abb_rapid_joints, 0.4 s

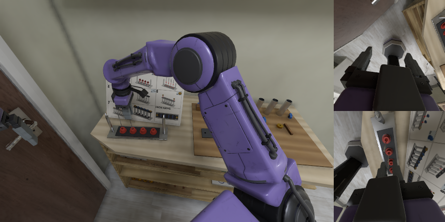R joints 139 -1 14 77 12 -74 -17, 584 -154 984, 0 0 -100, 80 -60 0, 20. L joints 158 14 23 90 5 -90 49, 511 186 1106, 0 0 -100, 0 -100 0, 94. Torso joints 705. Base. Head -34 43. Camera 119 -46 1425, 60 -41 -69, -56 -83 0
T_ROB_R: MoveAbsJ [139.0,-1.5,13.5,77.0,11.9,-73.7,-17.3], vmax, fine, tool0;
T_ROB_R: g_MoveTo 19.9;
T_ROB_L: MoveAbsJ [157.8,13.9,23.0,89.5,5.1,-89.7,49.4], vmax, fine, tool0;
T_ROB_L: g_MoveTo 94.0;
Set_torso [704.6];
Set_base [0.0,0.0,0.0];
Set_head [-34.1,43.4];

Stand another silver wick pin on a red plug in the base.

T_ROB_R: MoveAbsJ [141.3,-0.7,13.6,76.3,13.2,-77.5,-16.1], vmax, fine, tool0;
T_ROB_L: MoveAbsJ [157.8,13.9,23.0,89.6,5.1,-89.7,49.4], vmax, fine, tool0;
